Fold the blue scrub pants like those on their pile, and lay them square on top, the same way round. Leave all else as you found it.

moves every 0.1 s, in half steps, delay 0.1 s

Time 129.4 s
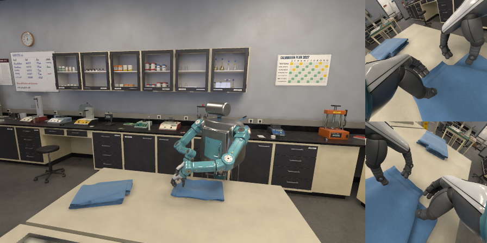C510 R503678578513595472401513498046t515517624i521577625m504577625e497636661 L499678552515596523594493468045t515484624i521423625m504423625e584621535

R503522495 L504520499
R502520496 L503520498
R502520496 L502520499
R502520496 L503520500
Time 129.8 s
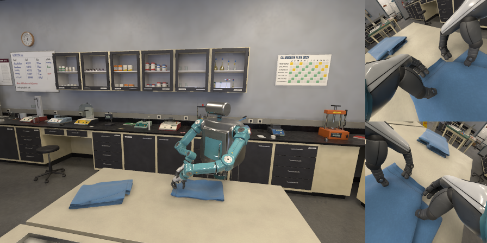C510 R503682577513595472401513498046t515516624i521577625m504577625e499637660 L499682552515596523594493467045t515484624i521423625m504423625e584622536

R503518498e500500497 L503520500
R502516499 L503520500
R502516499 L502518499
R500514500 L502516499
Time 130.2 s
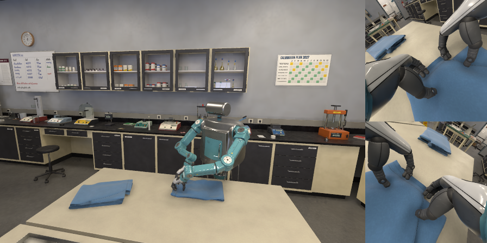C510 R504686576513595472401513498046t515517624i521577625m504577625e499637660 L500685552515596523594493467045t515483624i521423625m504423625e584624537

R500510500 L503512500
Lm500499501
hold
Li501499500m500498501
Rm500501501
R503506500500500497500t500505500i500495500m500496501 L504510499500500497500t500495500i500505500m500504501
hold
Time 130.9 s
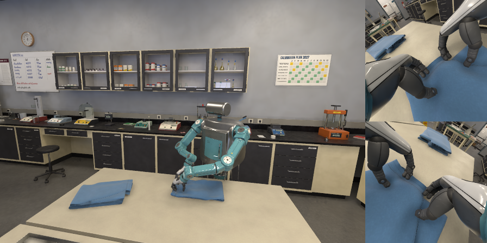C510 R504687576513595472401513498045t515517624i521576625m504576625e500638660 L500686552515596523594493467044t516483624i521423625m504424625e584624538

R504508499501500494500m500495500 L506510498499500496500
R506508501502500493500t500505500i500496500m500495500 L506510498498500494500t499495500i500505500m500505500
R506506501501500492500i500495500m500495500 L506510498i500505500m500505500
Rt500505500 L508510497501500494500t499495500i500505500m500505500
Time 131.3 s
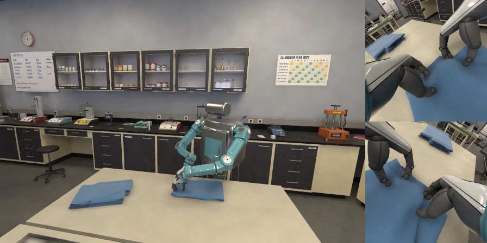C510 R505687576517595472402517498034t516521625i521571625m504570625e500638660 L500686551517596523594491467036t515481625i521430626m504429625e583624538

R504506499501500494500t499505500i500495500m500496500 L508510497499500493500t500494500i500506500m500505500
R506506501501500494500t499505500i500495500m500496501 L509510498498500494500i500506500
R506506501499500493500t500506500i500495500m500496501 L509512498498500494500t499494500i500506500m500500501
R506506501502500493500t500506500i500494500m500496501 L509512495498500494500t499493499i500507499m500499500
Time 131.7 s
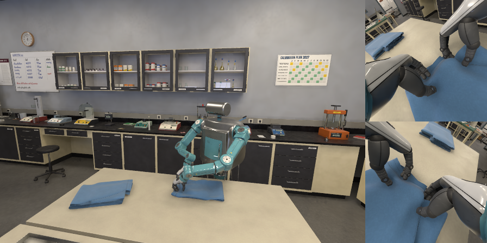C510 R505687576520594472402520498028t515523625i521567626m504565625e500638660 L501686551519596522594489467030t516478625i521434626m505431625e583623538

R506506501502500493500t500507500i500493500m500495500 L509512495498500494500t499493499i500507499
R506506501501500494500t500507499i500493499m500495500 L509512495498500494500t500492499i500507499
R506506501501498494500t499508499i500491499m500494500 L509512495498500494500t500498500i500506500m499499501
R506506501502498493500t499503499i500496499m500494500 L509512495498500494500i500506500
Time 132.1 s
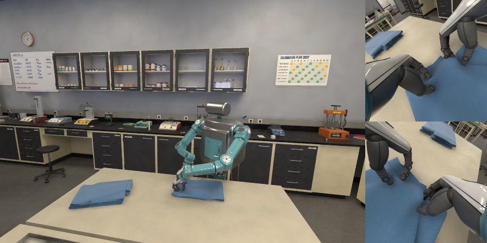C510 R506687576525593472403525498020t516527625i522563626m504560626e499638661 L501686551522595521593486467025t515475625i521439626m505430625e582623538

R506506501502500493500m500494499 L509512495499500493500i500507500
R507506502501500494500m500493499 L509512495498500491500i500509499
R507506502499500493500m500493499 L511512494t500491498i499508497m500501500
R506506501501500494500 L511512494498498494500t501479495i499514494m500505499
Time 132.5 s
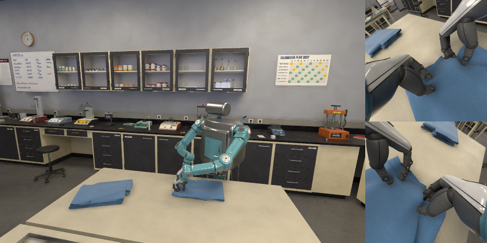C510 R507687576529592472404529498018t516526625i522562626m504555626e499638661 L502686551525595521593483467023t515475625i522444627m505431624e581622538

R506506501502500496500m500493499 L509512495498498494500t502469490i498519491m500508498
Rm500493499 Lt502470489i498518491m500508498
Rt500513497i499492498m500495498
Rt501524493i499485495m500492495 Lt502475490i499516493m500506499
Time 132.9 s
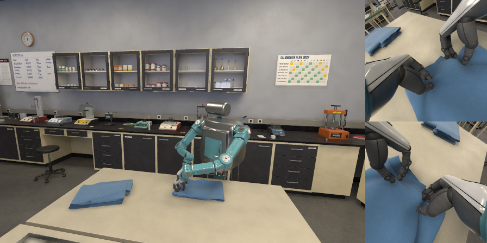C510 R508687576530591472405531498014t516527625i522561626m504551627e500638661 L503686551526594520593481468008t517467623i525450624m505436623e581622538

R503504500t502533488i498480492m501490493 L506512498t501475490
Lt501475490m499505499
Rm501490495 Lt502475490i499517492m500505499
R501506502502500499500 Lt503474490i501518492
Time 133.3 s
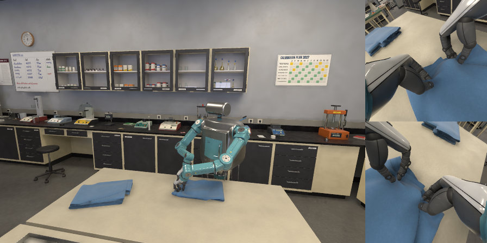C510 R508687576530591472405531498003t517535623i519555624m505551625e500638661 L503686551526594520593481468006t515465623i518450624m504439623e581622538

Ri501484494 Lm500504499
Rt502525489i501484493m500488494 Lt502474489i498518492m500505499
Rt502526489 Lt502473489i498519492
R503500500i499483493 L504508499i498519491
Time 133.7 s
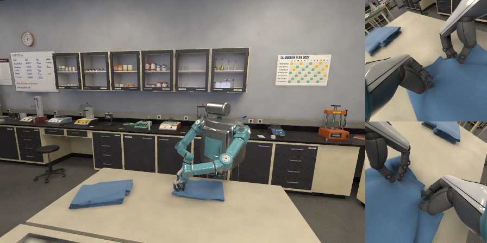C510 R508687576531591472405531498003t517535624i521555624m503550625e499638661 L503686550526594520593481468005t517465624i522451625m505440623e581622538

R506490501 L509498498t502472489i497519491m500506499
R510480500t501527489m503489495 L512488499t502471488i497519490m500506498
R512470499m503489495 L513478497
R512464499t500528488m502488494 L512468499t503472488i497521490m500504499
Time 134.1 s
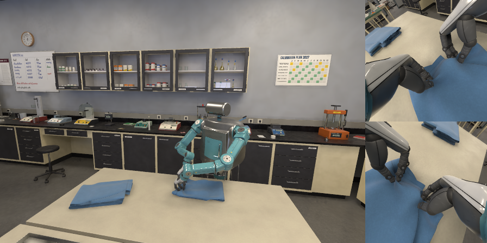C510 R509684576531591473405531498002t519535624i524554625m506550626e499638661 L504684550527594520593480468001t516463624i522450625m505443623e583622536

R510462497500500503500t500528488e492488486 L512462496
R513460497 L512460499m500503499
R513458497t501529488i495483492 L512458496t505474488m500504498
R512460499 L512462499t507475489
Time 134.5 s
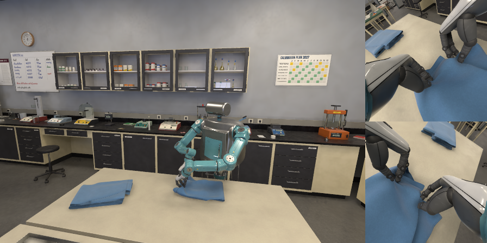C510 R511676576530592472405530498002t518535624i524554625m502548626e498636659 L507676550527594520593480468000t510459622i521452625m505443623e586620532

R510462497i494484493 L510464497m500505498e511482481
R509466498m503489494 L510468497
R509470498 L509470498
R506478501501498502500i500482492 L506478501
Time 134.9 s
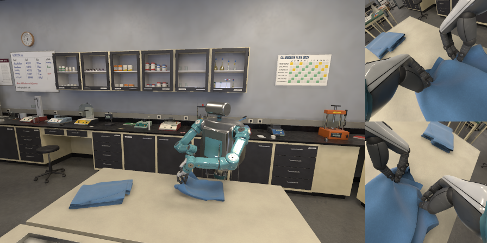C510 R514668575530592473405530498000t517538623i517554625m505548626e498635655 L509668549527594520593480468000t509458622i521453624m505443624e590616527

hold
R500498500500500500500t501526488 L500498500
hold
hold
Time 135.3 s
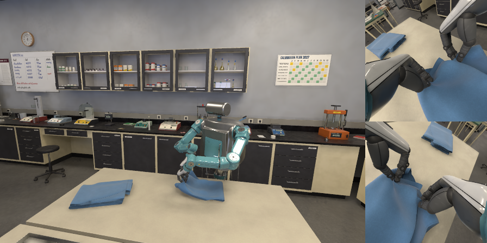C510 R514666576529592473405530498000t518538624i521553625m506549626e498634654 L510666549527594520593480468000t509458622i521453624m505443624e590616527

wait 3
R504488499 L504488499
R509476498 L509478498
R512468499 L512470499
R513466500 L513466497
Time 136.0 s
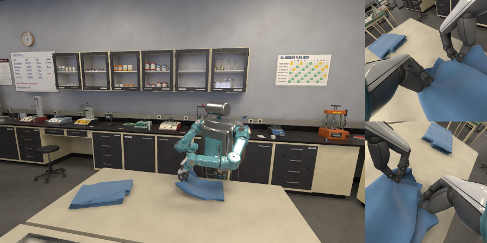C510 R516662575529592473405530498000t518538624i522553625m506549626e498633653 L511663549527594520593480468000t509458622i521454624m505443624e591615525

R514462499e497484480 L513462497
R515460496e489474476 L514460499
R515456496e483466475 L516456498
R514454499e481462472 L516454498
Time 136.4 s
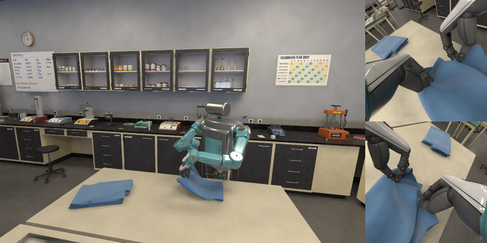C510 R518655575529592473405530498000t518538624i522553625m506549626e497631649 L514655549527594520593480468000t509458622i521454624m505443624e593612523

R516450498e475448471 L518452496
R516450498e471436470 L516450498
R516446498e472430471 L516448498
R516446498e478430472 L516448498
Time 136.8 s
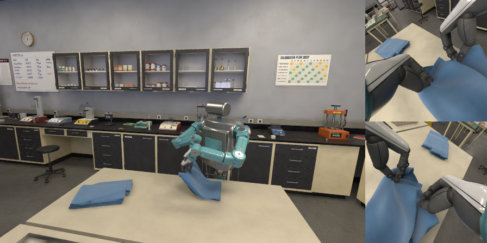C510 R522645574529592473404529498000t518538624i522553625m506549626e492620643 L517645548527594520593480468000t509458622i521454624m505443624e596609520

R516446498e483432472 L518446496
R516446498e487434474 L518446496
R516444498e491436476 L516444498
R516442498e495436478 L514444499
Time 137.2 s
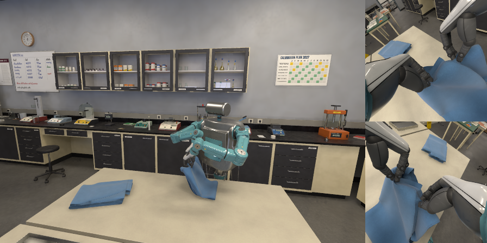C510 R525632574529592473404529498000t518538624i522553625m506549626e488603636 L521632547527594520593480468000t509458622i521454624m505443624e598603517

R514444499e498438481 L514444499
R514444499e499440483 L513446497
R513444497e502442486 L513446497
R513446497e503442488 L513448497
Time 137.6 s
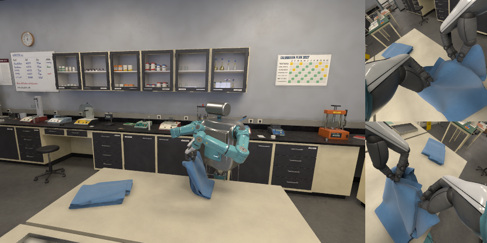C510 R529621573529592473405530498000t518538624i522553625m506549626e488590633 L524621547527594520593480468000t509458622i521454624m505443624e598597516

R512448499e502436493 L513448497
R512450499e503438495 L512450499
R509450498e506436498 L510452500
R510452500e506438501 L510454500
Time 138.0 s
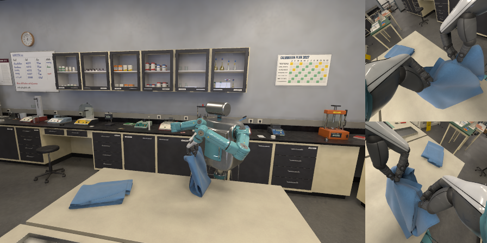C510 R531610573529592473405530498000t518538624i522553625m506549626e488577631 L527610547527594520593480468000t509458622i521454624m505443624e599592515

R509456498e507442502 L509456498
R509458498e510444503 L509458498
R507460499e509442508 L507462499e496488501
R507464499e509446511 L507466499e497478500
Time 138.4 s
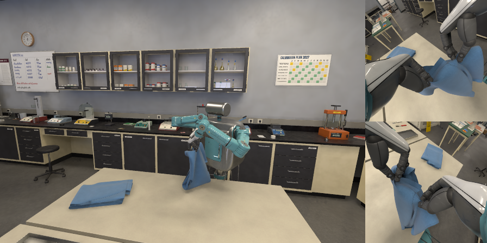C510 R533602572529592473405530498000t518538624i522553625m506549626e490565632 L529602546527594520593480468000t509458622i521454624m505442624e598588515

R506468501e510452510 L504468499
R504474499e508468507 L506474498
R502484499e505482503 L503486500
hold
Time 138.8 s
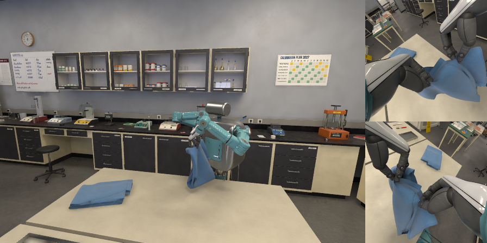C510 R534596572529592473405530498000t518538624i522553625m506549626e492557634 L530597546527594520593480468000t509458622i521454624m505442624e598585515

L500498500
L500498500
hold
hold
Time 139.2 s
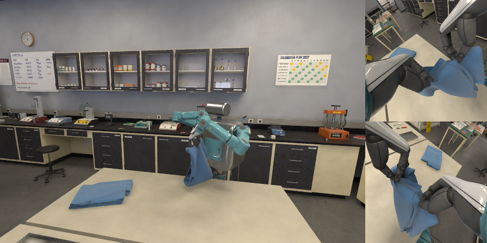C510 R534596572529592473405530498000t518538624i522553625m506549626e492557634 L529596546527594520593480468000t509458622i521454624m505442624e598584515

R500498500
hold
hold
hold
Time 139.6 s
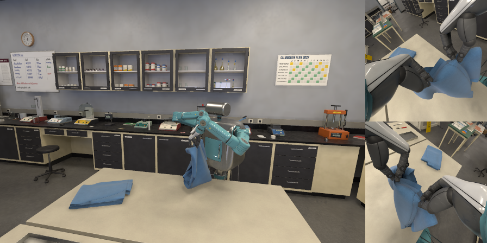C510 R534596572529592473405530498000t518538624i522553625m506549626e492557634 L529597546527594520593480468000t509458622i521454624m505442624e598585515

hold
hold
hold
hold
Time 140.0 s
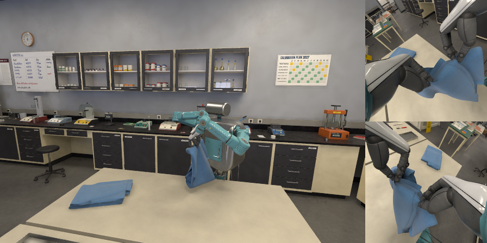C510 R534596572529592473405530498000t518538624i522553625m506549626e492557634 L529597546527594520593480468000t509458622i521454624m505442624e598585515

hold
hold
hold
hold
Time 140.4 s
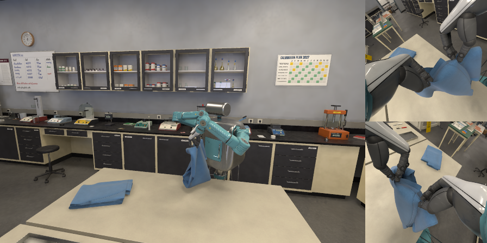C510 R534596572529592473405530498000t518538624i522553625m506549626e492557634 L529597546527594520593480468000t509458622i521454624m505442624e598585515

hold
hold
hold
hold
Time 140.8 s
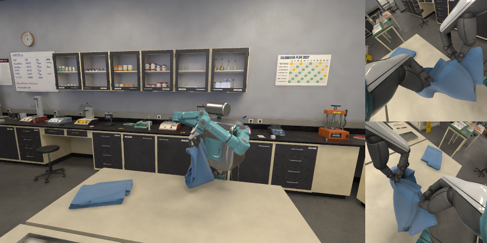C510 R534596572529592473405530498000t518538624i522553625m506549626e492557634 L529597546527594520593480468000t509458622i521454624m505442624e598585515

hold
hold
hold
hold
